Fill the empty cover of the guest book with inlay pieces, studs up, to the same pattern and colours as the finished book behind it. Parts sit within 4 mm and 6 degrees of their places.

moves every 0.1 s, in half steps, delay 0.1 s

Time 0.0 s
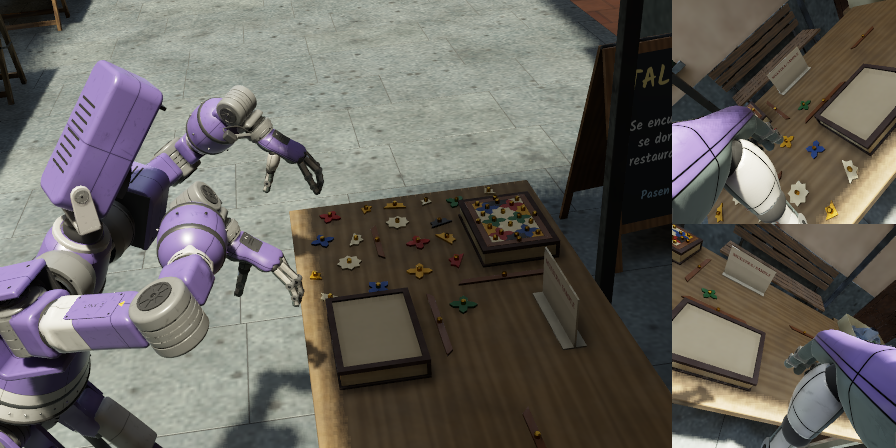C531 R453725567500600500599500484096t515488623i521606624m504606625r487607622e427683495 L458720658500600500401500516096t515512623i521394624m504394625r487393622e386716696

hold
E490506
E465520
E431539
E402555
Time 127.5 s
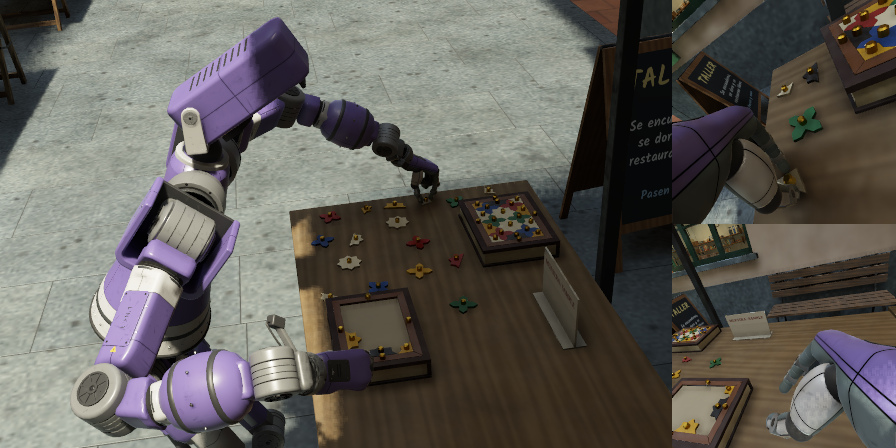C531 R490732518497570571600500504015t515526624i515568625m506544574r490540566e397719492 L539780745500600500411500454006t515468624i515438626m507456575r490460566e451697726

Lt500497500i501506500
Lt500497500i501506500
Lt501500500i500503499
Lt501495499i501506498m500500498r500500499
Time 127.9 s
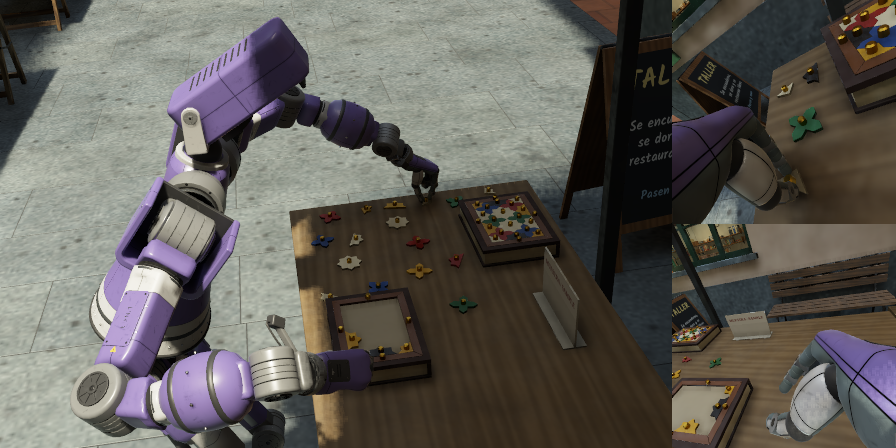C531 R490732518497570571600500504015t515526624i515568625m506544574r490540566e397719492 L539780745500600500411500454002t515466624i516442626m507456575r490460566e451697726

Lt501491497i501509496m500500497r500500497
hold
Lt500490497m500500497r500500497
Lm500500497r500500497
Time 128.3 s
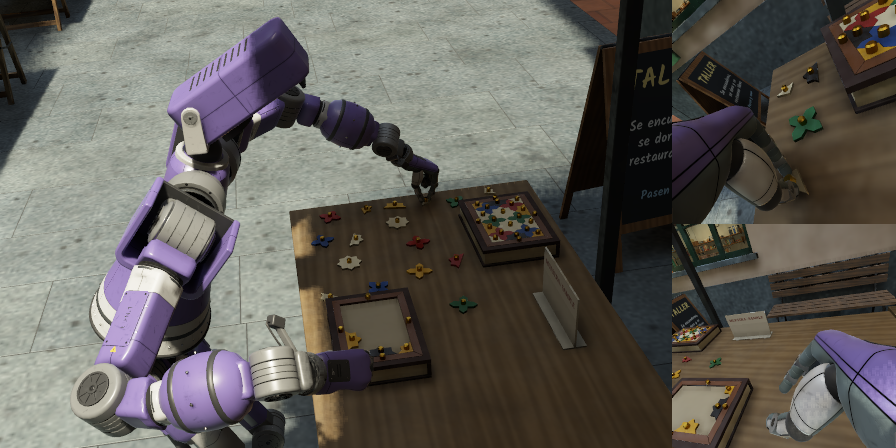C531 R490732518497570571600500504015t515526624i515568625m506544574r490540566e397719492 L539780745500600500411500454001t515466624i516443625m507456572r490460563e451697726

Lm500500497
Lt501491498i501509498m500500497r500500497
hold
L500492500m500500497r500499497
L500476500
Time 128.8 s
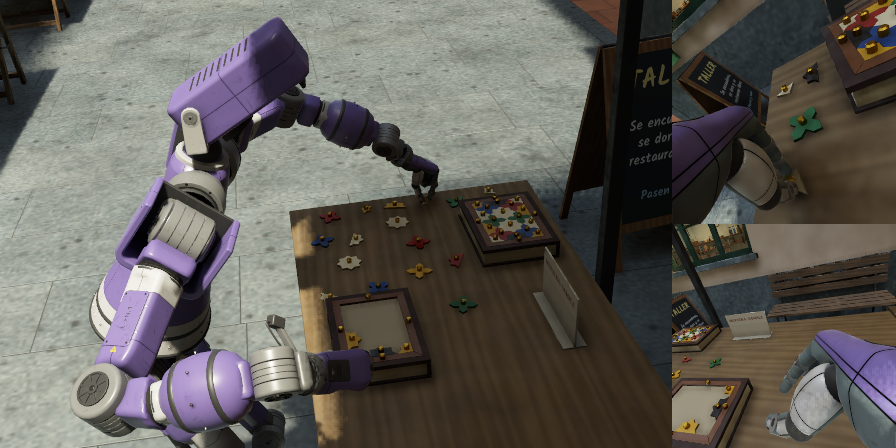C531 R490732518497570571600500504015t515526624i515568625m506544574r490540566e397719492 L539780745500600500411500454001t515465624i516443626m507456568r490460559e451697726

L498454494500502500500m500500497r500499498
L497436486500508500500
L492432471500516500500m500500497r500499499
L485438451500522500500
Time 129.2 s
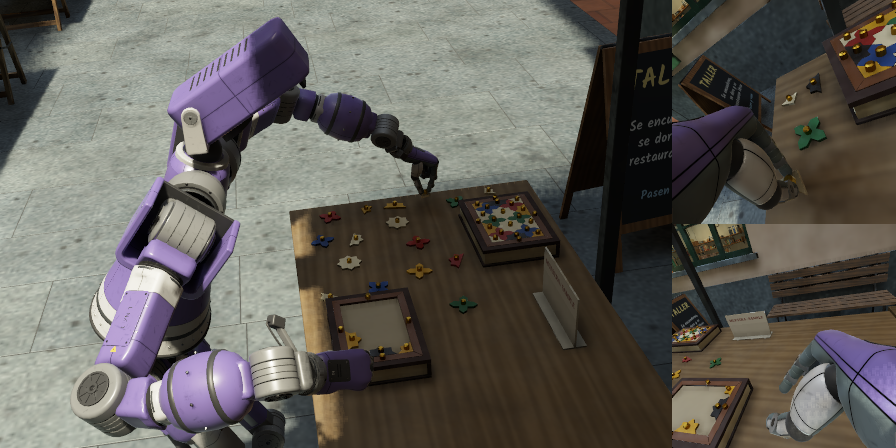C531 R490732518497570571600500504015t515526624i515568625m506544574r490540566e397719492 L538771744500600500410500456001t515466624i516443626m507456565r490459557e447694728

L480454433500526500500
L475476418500528502500m500499499r500499499
L476490412498526502500
L476496412498524500500
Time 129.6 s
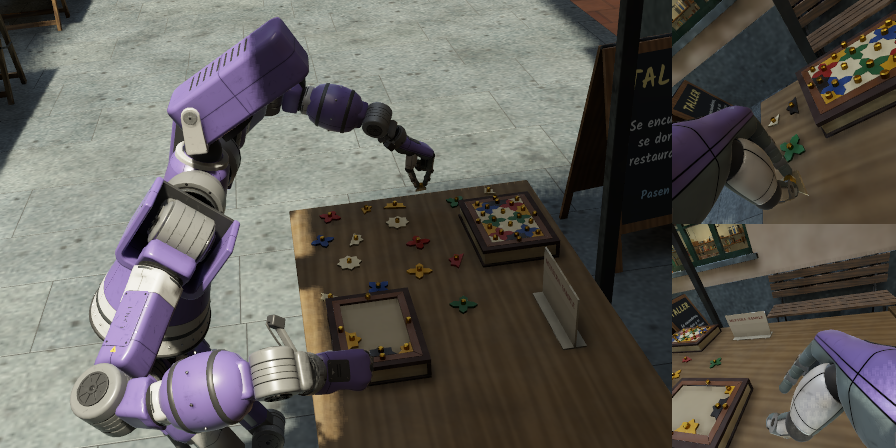C531 R490732518497570571600500504015t515526624i515568625m506544574r490540566e397719492 L535761731500600501404501473001t515465624i516443626m507456563r490458556e440690731

L476498414500524500500
L476498414500524502500
L476496412498524502500
L476496412498524500500
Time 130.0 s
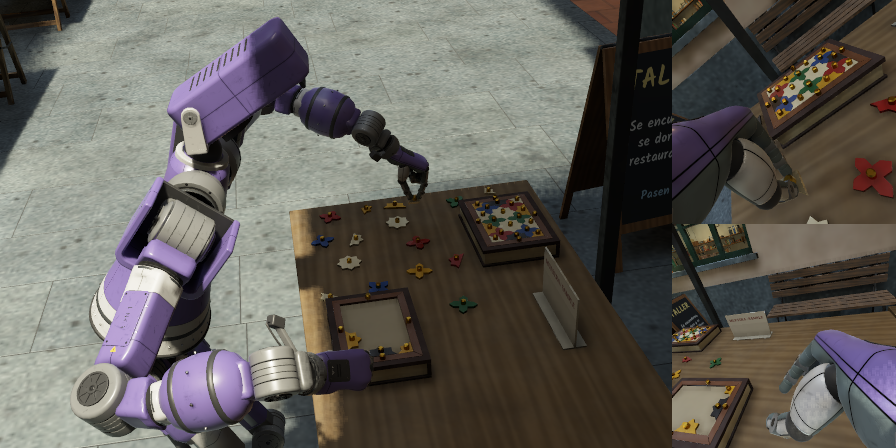C531 R490732518497570571600500504015t515526624i515568625m506544574r490540566e397719492 L529760712500600501400500490002t515465624i516443626m507455563r490457556e437689731

L476498414498524500500
L476498414500526502500
L478498414500526502500e514498499
L476500412498528500500e518498495
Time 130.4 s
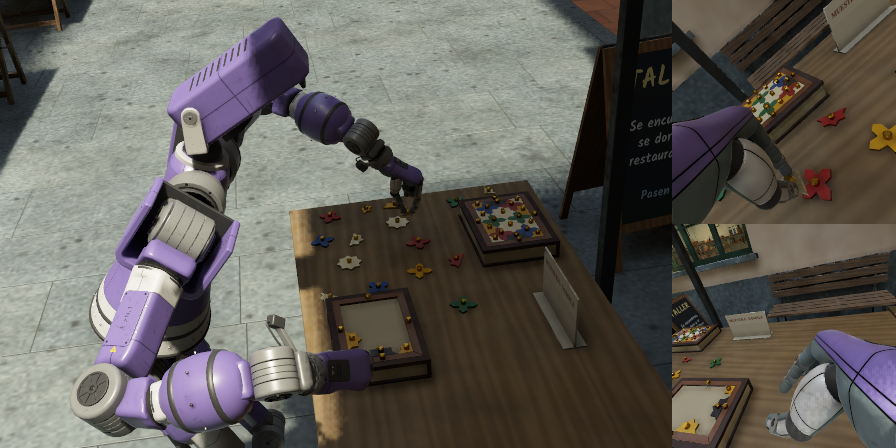C531 R490732518497570571600500504015t515526624i515568625m506544574r490540566e397719492 L524760694500600501400500508002t515465624i516443626m507455563r490457556e437690731

L476500414498530500500
L474504414500530502500
L476504414500530502500
L476502412498532500500
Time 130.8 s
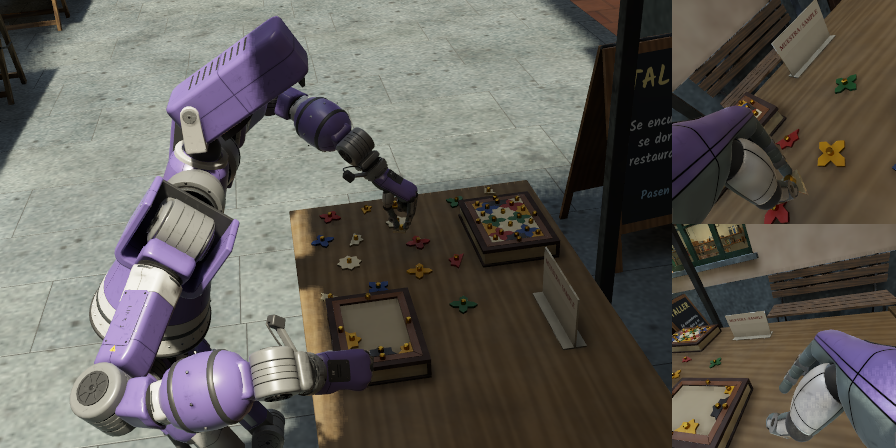C531 R490732518497570571600500504015t515526624i515568625m506544574r490540566e397719492 L519760676500600501404500529001t515465624i516443626m507455563r490457556e441690730

L476500414498532500500
L476500410500532500500e545506485
L478500414500530500500
L478500414500530500500
